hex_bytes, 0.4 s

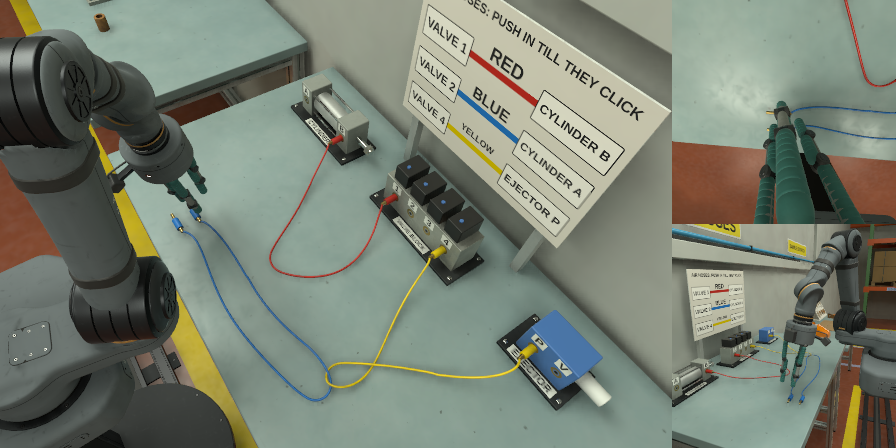R -257 716 547, 9 98 18, 99 -6 -14, 34. Base. Camera 787, 3 83 56, 100 -3 0

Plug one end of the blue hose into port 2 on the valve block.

74C7BC9F689E5F68ADBC8800800800
